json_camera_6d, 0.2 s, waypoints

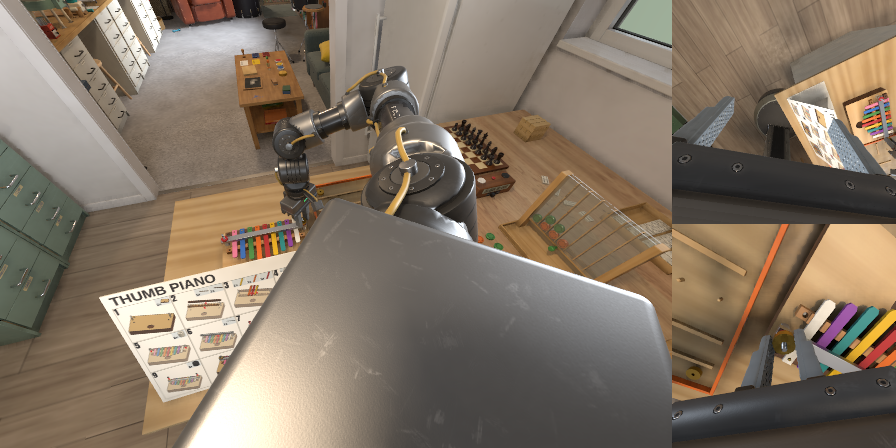R -107 -13 814, 0 62 79, -53 67 -52, 25. L -568 90 210, 0 62 79, 41 -72 56, 110. Head -66 52. Camera 1500, 0 -62 -79
{"right": {"position": [-0.107, -0.013, 0.814], "rotation": [0.846, 0.418, -0.330, -0.533, 0.667, -0.520], "gripper": 0.025}, "left": {"position": [-0.568, 0.090, 0.210], "rotation": [-0.914, -0.319, 0.250, 0.406, -0.719, 0.564], "gripper": 0.110}, "head": [-1.153, 0.906]}

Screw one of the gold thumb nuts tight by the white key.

{"right": {"position": [-0.107, -0.014, 0.814], "rotation": [0.645, 0.600, -0.474, -0.765, 0.508, -0.396], "gripper": 0.021}, "left": {"position": [-0.569, 0.090, 0.210], "rotation": [-0.914, -0.319, 0.251, 0.406, -0.720, 0.563], "gripper": 0.110}, "head": [-1.151, 0.906]}
